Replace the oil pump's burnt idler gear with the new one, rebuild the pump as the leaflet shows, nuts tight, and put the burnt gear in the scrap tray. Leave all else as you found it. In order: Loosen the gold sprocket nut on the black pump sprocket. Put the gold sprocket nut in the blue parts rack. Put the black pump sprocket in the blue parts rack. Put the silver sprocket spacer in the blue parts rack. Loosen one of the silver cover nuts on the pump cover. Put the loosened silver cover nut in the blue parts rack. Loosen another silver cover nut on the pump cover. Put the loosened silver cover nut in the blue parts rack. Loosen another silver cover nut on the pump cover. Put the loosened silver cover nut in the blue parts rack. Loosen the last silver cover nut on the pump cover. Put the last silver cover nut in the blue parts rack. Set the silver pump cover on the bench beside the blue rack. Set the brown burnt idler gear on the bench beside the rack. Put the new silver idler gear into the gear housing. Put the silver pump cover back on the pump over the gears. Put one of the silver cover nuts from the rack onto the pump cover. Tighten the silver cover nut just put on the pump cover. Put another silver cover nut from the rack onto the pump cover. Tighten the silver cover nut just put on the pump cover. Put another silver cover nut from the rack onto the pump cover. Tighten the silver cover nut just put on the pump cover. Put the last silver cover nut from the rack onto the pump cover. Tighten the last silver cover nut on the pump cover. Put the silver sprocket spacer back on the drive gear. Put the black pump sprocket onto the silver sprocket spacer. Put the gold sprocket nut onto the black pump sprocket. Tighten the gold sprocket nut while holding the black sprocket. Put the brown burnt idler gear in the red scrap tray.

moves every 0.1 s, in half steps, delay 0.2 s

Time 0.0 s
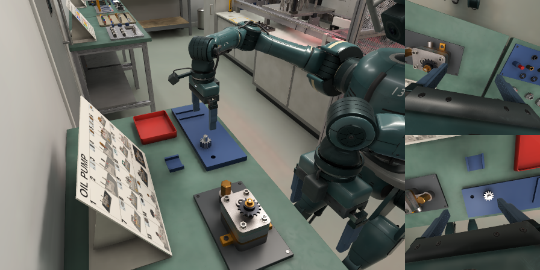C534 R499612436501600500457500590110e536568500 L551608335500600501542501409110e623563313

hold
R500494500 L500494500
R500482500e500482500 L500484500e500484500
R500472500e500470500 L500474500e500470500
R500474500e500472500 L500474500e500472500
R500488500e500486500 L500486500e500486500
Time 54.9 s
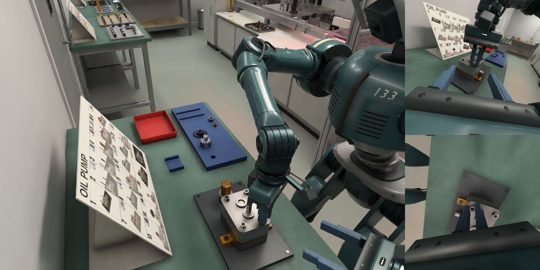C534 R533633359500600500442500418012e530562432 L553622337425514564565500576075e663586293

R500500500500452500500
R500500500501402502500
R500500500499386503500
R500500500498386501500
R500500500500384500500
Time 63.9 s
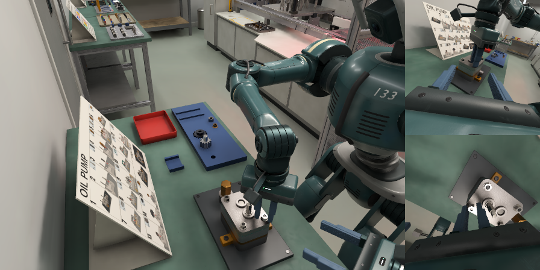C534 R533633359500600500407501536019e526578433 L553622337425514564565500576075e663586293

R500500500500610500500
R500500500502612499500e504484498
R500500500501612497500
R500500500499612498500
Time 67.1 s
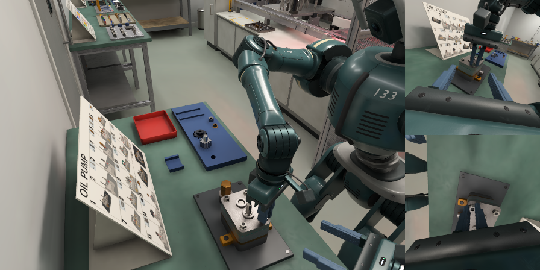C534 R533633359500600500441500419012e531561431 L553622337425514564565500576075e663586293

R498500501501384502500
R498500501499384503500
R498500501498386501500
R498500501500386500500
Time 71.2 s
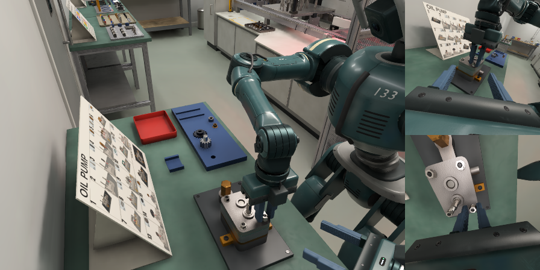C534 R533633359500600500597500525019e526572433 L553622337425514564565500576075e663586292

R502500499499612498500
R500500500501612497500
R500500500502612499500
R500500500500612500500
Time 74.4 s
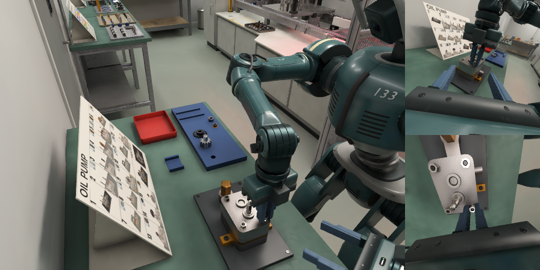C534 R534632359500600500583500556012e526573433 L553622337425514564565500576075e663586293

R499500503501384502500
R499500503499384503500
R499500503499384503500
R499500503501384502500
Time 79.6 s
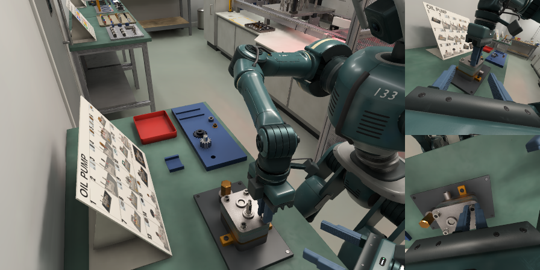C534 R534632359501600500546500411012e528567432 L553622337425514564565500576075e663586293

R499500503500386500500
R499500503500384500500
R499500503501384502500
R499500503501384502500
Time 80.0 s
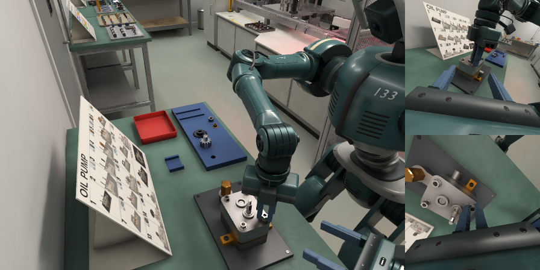C534 R534632359500600500598500481012e527570433 L553622337425514564565500576075e663586293

R499500503501384502500
R499500503501384502500
R499500503501384502500
R499500503501384502500
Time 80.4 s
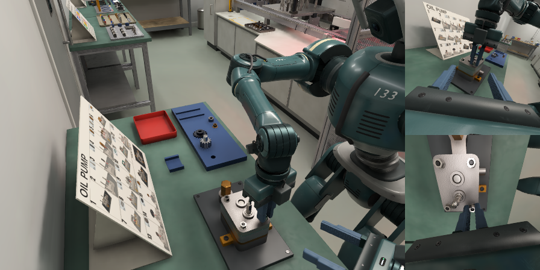C534 R534632359500600500576500565012e526573433 L553622337425514564565500576075e663586292

R499500503500386500500
R499500503500384500500
R499500503499384503500
R499500503499384503500
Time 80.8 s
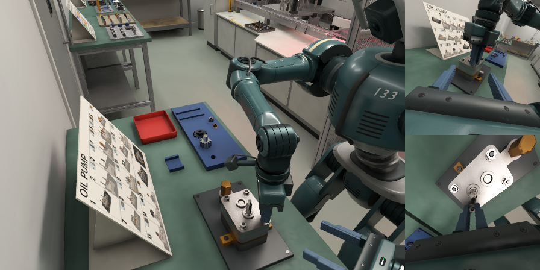C534 R534632359500600500498500600012e526575433 L553622337425514564565500576075e663586292

R499500503501384502500
R499500503501388502500
R499500503501398502500
R499494503501438502500
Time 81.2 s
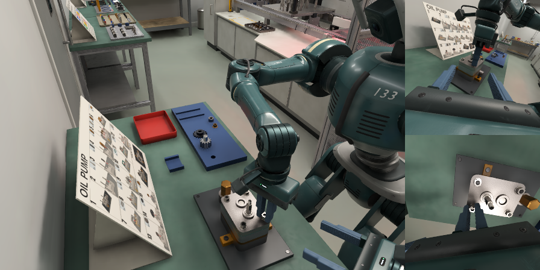C534 R534632359500600499421500561012e526577433 L553622337425514564565500576075e663586292

R499488503502478499500
R499490503
hold
hold
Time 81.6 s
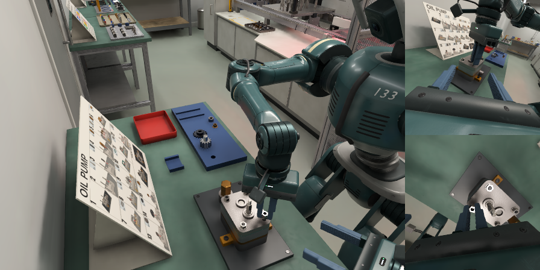C534 R534630359501600500403501526012e526577433 L553622337425514564565500576075e663586292

hold
hold
R500476500
R500450500500502500500
R499438507500506500500
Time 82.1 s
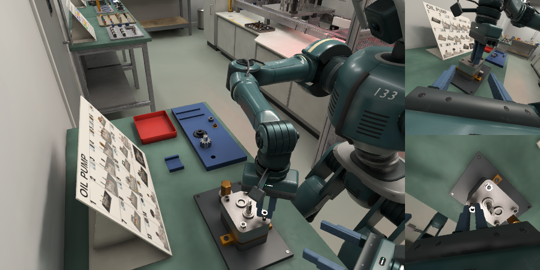C534 R534630359501600500404500527012e526577433 L553622337425514564565500576075e663586292

R499440519500518500500
R495454549500550500500
R491468580500582500500e472470577
R490482602500600500500e469474597
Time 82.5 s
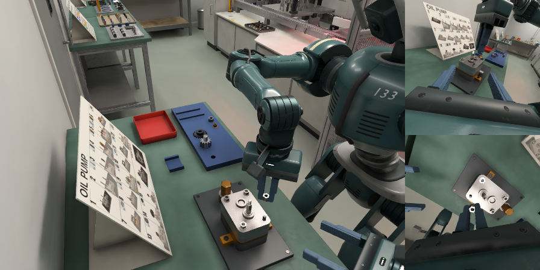C534 R533617362500600500408500538012e526571435 L553622337425514564565500576075e663586292

R489492609501606497500e474480606
R489498609501608497500
R489504609501610497500
R490508610502612499500
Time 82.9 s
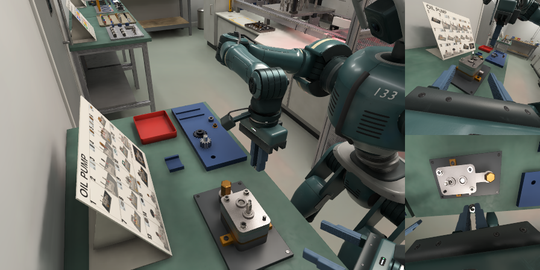C534 R531613385500600499459501591012e520565455 L553622337425514564565500576075e663586292

R490512610502610499500e506492611
R489520609499610498500e514498613
R489530609499608498500e521508614
R488544611502608499500e528516610
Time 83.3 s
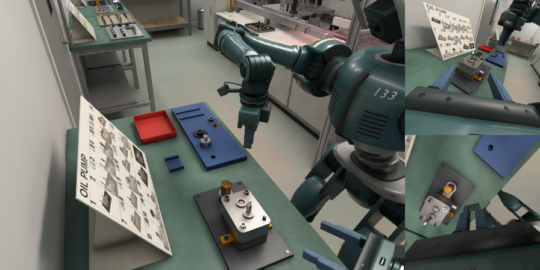C534 R529615409499600500542501591012e519563480 L553622337425514564565500576075e663586293

R490558606502606499500
R491578592500592500500
R492596573500572500500
R496596546500546500500
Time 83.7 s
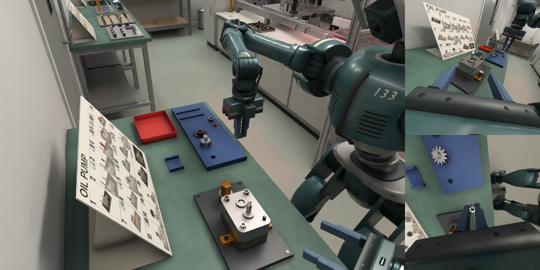C534 R528627432500600500595500532012e525567504 L553622337425514564565500576075e663586293

R497580520500520500500
R499558507
R499536503501502502500e496508493
R500520500
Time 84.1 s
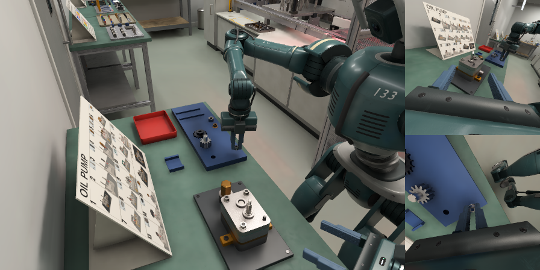C534 R527646441501600500600499503012e529577514 L553622337425514564565500576075e663586293

R499510498
R500508500
R500504500500500500510
R500504500500500500508
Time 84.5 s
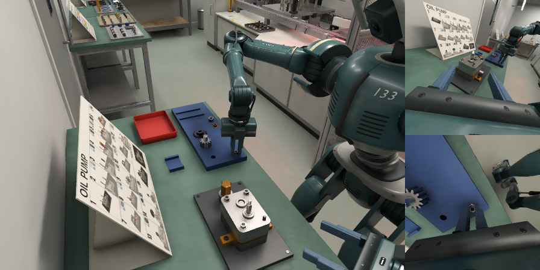C534 R527650441500600500600500502012e528579514 L553622337425514564565500576075e663586293

hold
hold
hold
hold
R500476500
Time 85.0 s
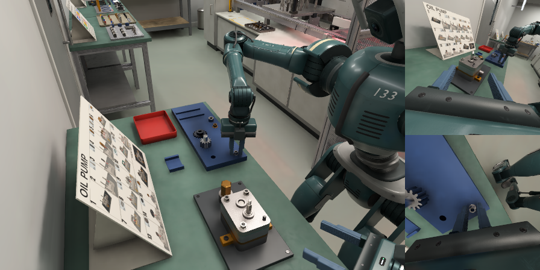C534 R527651441500600500600500502020e528579513 L553622337425514564565500576075e663586293

R499450498499502498500
R498422483499516498500
R493404463500536500500
R487410434500562500500e474446437
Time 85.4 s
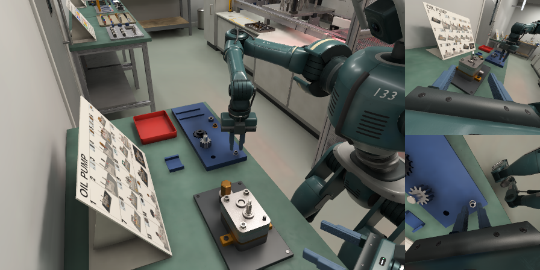C534 R527643440500600500600500500020e529577514 L553622337425514564565500576075e663586293

R483426411499584498500e469444414
R481448399497596499500e470454400
R481466394497602499500e476462399
R480478392497604499500e483468395
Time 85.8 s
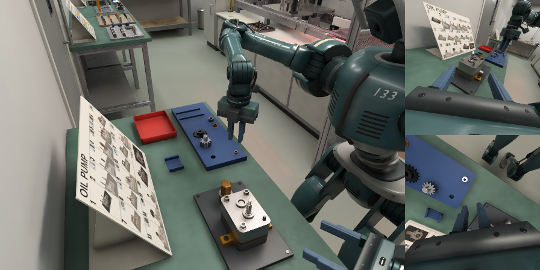C534 R523625425500600500586500450020e524566502 L553622337425514564565500576075e663586293

R480486392499606498500e490476391
R478494393499606498500e499482394
R478502393497604499500
R479510395498602501500
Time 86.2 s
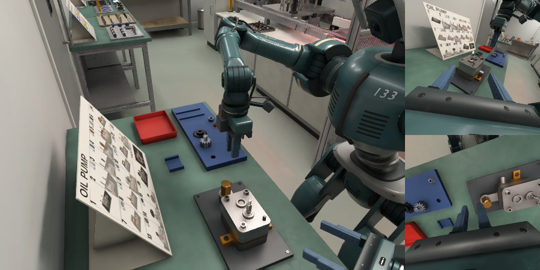C534 R518620401501600501523500403020e520559478 L553622337425514564565500576075e663586292

R481518403500596500500
R486532428500574500500
R489542456498546501500
R494544481498522501500
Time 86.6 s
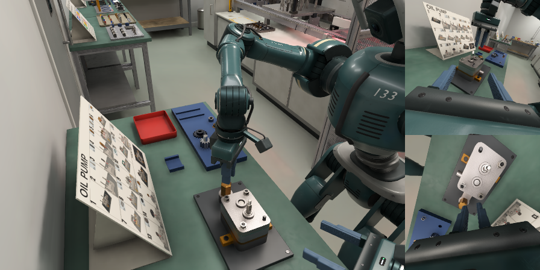C534 R513624377500600501446501416020e523560450 L553622337425514564565500576075e663586293

R497538495
R498528501
R498518501
R498510501
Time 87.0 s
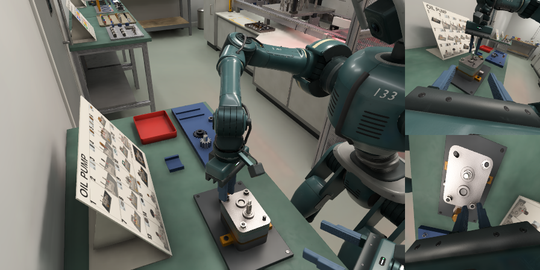C534 R512631374500600500438500421020e523563447 L553622337425514564565500576075e663586293

R500506500500500500486
hold
hold
hold
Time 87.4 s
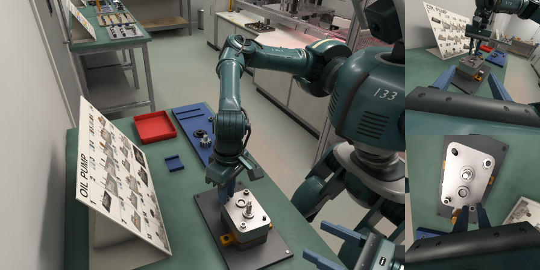C534 R512633375500600500438500421015e522564447 L553622337425514564565500576075e663586293

hold
hold
R502500499500450500500
R502500499500400500500
R503500501500386500500
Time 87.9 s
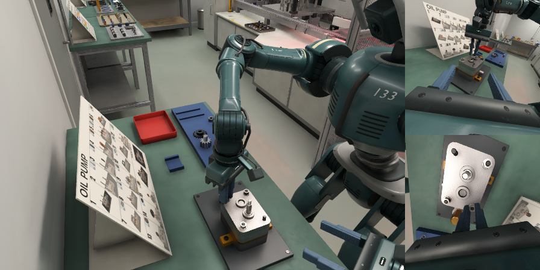C534 R512633374500600500442500418012e522565447 L553622337425514564565500576075e663586293

R503500501500384500500
R503500501500382500500
R502500504501384502500
R502500504501384502500
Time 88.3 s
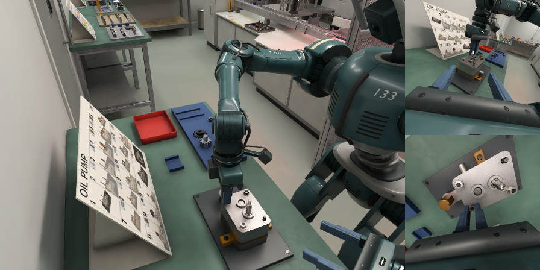C534 R512633374500600500526500403012e521568447 L553622337425514564565500576075e663586293

R502500504501384502500
R501500506503384501500
R501500506503384501500
R499500507503384501500
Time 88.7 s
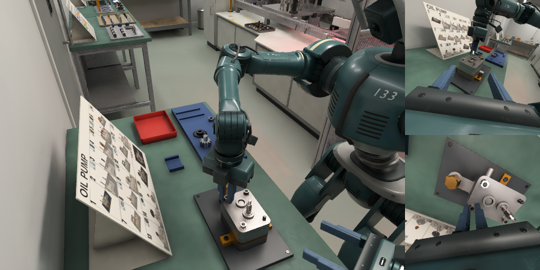C534 R513633374499600499592500460012e520571448 L553622337425514564565500576075e663586293

R499500507503382501500e498506501
R497500506503384501500
R497500506501384502500
R497500506501384502500
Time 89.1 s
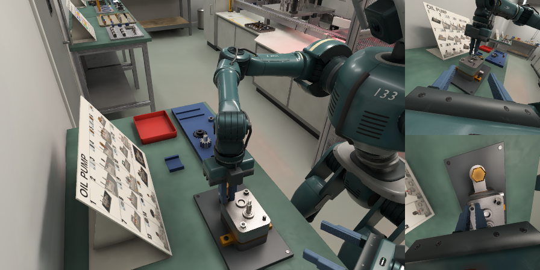C534 R513633374500600499589500546012e520573448 L553622337425514564565500576075e663586293

R495500507502384504500
R494500506502384504500
R494500506502384504500
R493500504501384502500
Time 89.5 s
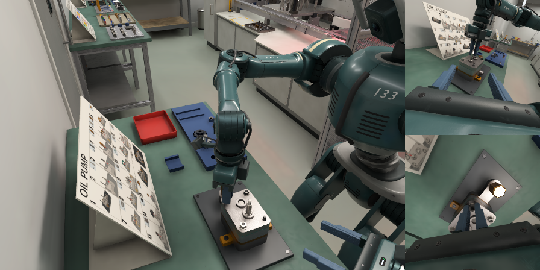C534 R513633374500600499519501598012e519575449 L553622337425514564565500576075e663586293

R495500503501386502500
R495500503499392503500
R495500503499408503510
R494500501501446502507
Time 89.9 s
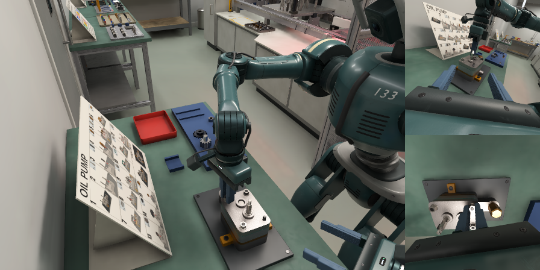C534 R513633374501600500437501577012e519577449 L553622337425514564565500576075e663586293

R496500500501482502500
hold
R500500500500508500500
R500500500500548500500
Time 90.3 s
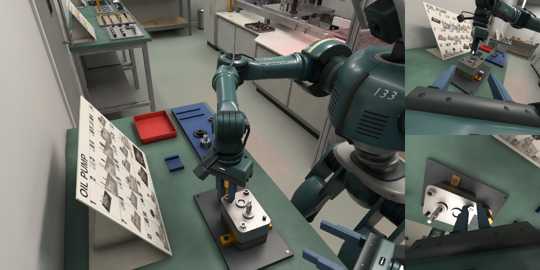C534 R513633374500600500414500552019e519578449 L553622337425514564565500576075e663586293

R500500500500590500500e501490502
R500500500500608500500
R500500500500612500500
R500500500500612500500
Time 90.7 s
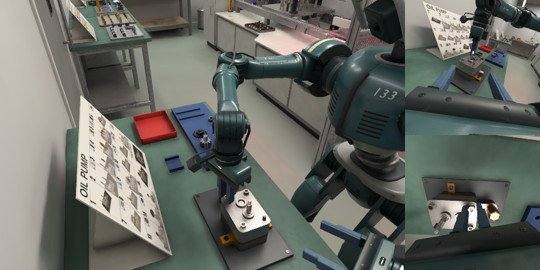C534 R512633374500600500447500585019e519577449 L553622337425514564565500576075e663586292

R502500499499612498500
R502500499499612498500e502488499
R500500500500614500500
R500498500500612500500
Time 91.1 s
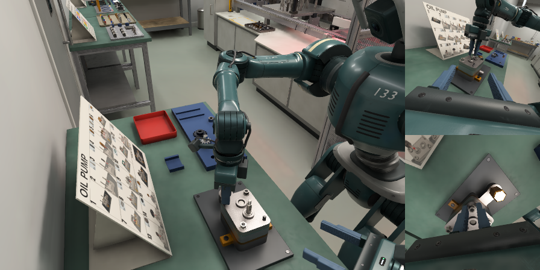C534 R513633374500600500530500596019e519576448 L553622337425514564565500576075e663586292

R500498500499610498500
R498500501499612498500
R498502501500614500500
R500500500500612500500e504484498
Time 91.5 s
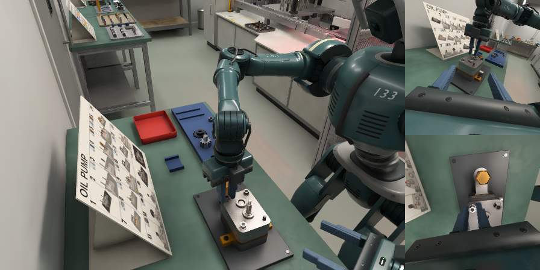C534 R513633374500600500592500540019e520573448 L553622337425514564565500576075e663586292

R502500499500610500500
R500498500500612500500
R500500500499612498500
R500500500499612498500
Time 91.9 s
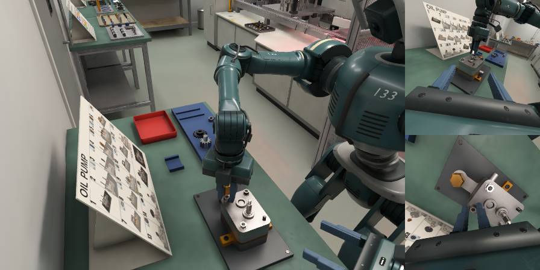C534 R513633374500600500590500456019e520571448 L553622337425514564565500576075e663586293

R500500500500612500500
R500500500500612500500
R502500499500612500500e506480499
R500500500500612500500
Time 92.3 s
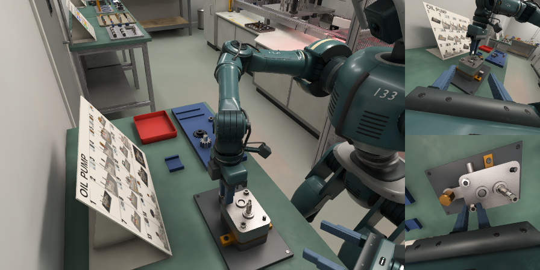C534 R513633374500600500524500403019e521569448 L553622337425514564565500576075e663586293

R500500500499612498500
R500500500499612498500
R500498500500604500500
R502500499500570500500
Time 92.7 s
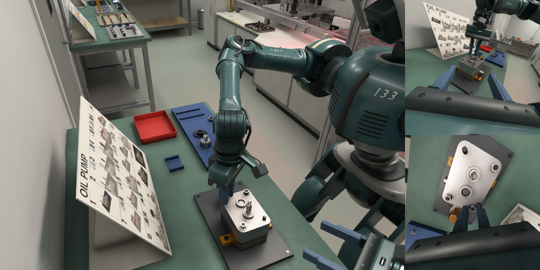C534 R513633375500600500442500419019e522565447 L553622337425514564565500576075e663586293

R500500500500532500487
hold
hold
hold
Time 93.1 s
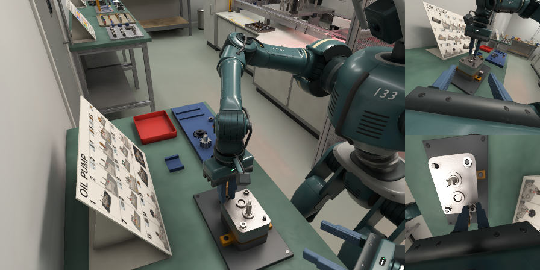C534 R513633374500600500412500452014e523563447 L553622337425514564565500576075e663586293

R500500500500492500500
R500500500500450500500
R500500500500406500500
R500500500500388500500
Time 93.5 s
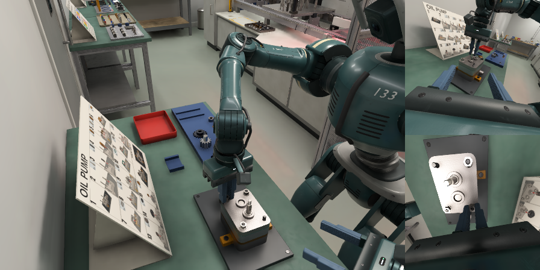C534 R513633374500600500416500445012e523563447 L553622337425514564565500576075e663586293

R500500500501386502500
R501500502501384502500
R501500502500384500500
R501500502501384502500
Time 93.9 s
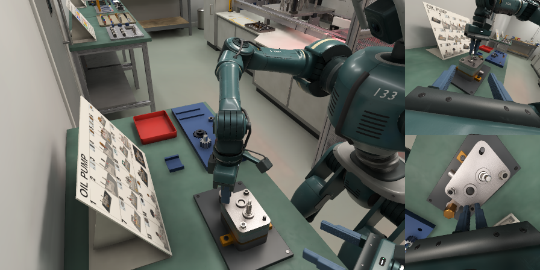C534 R512633374500600500486500401012e521567447 L553622337425514564565500576075e663586293

R501500502501384502500
R502500504500384500500
R500500504500384500500e497504504
R500500504503384501500
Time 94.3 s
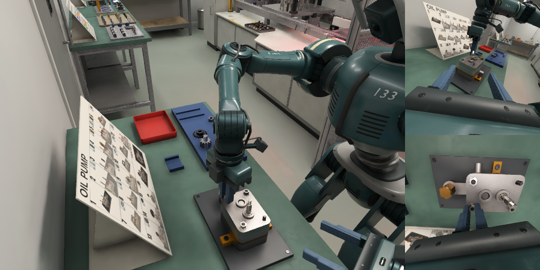C534 R513633374500600499568500427012e520570448 L553622337425514564565500576075e663586293

R500500504503384501500
R498500505501384502500
R498500505501384502500
R498500505501384502500
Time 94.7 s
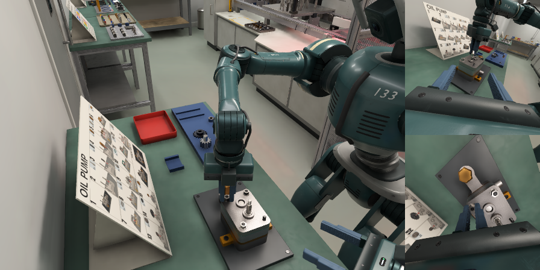C534 R513633374500600500600500508012e520572448 L553622337425514564565500576075e663586293

R498500505501384502500
R496500505501384502500
R496500505502384504500
R496500505502384504500
